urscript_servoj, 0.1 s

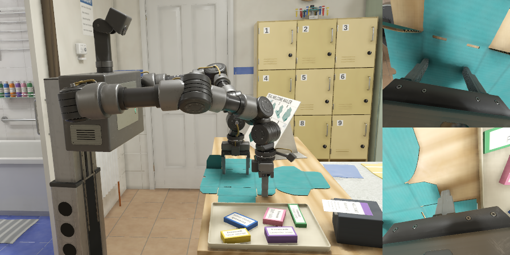R joints 97 0 -126 50 -65 28 -39, 657 -129 17, 0 0 -100, 6 -100 0, 0. L joints 99 9 -116 88 -66 10 82, 542 92 15, 0 0 -100, 100 5 0, 84. Torso joints 754. Base. Camera 644 -1244 472, -20 96 -20, 98 20 -3
servoj([1.6864, 0.0040, -2.1952, 0.8757, -1.1394, 0.4815, -0.6862]) # right
rq_move(255) # right
servoj([1.7282, 0.1500, -2.0169, 1.5309, -1.1556, 0.1735, 1.4347]) # left
rq_move(61) # left
set_torso([0.754])
set_base([0.000, 0.000, 0.0000])

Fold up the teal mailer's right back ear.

servoj([1.6745, -0.0086, -2.2015, 0.8557, -1.1334, 0.4828, -0.6874]) # right
servoj([1.7138, 0.1475, -2.0237, 1.5219, -1.1464, 0.1663, 1.4299]) # left
set_torso([0.753])
set_base([0.000, 0.000, -0.0004])
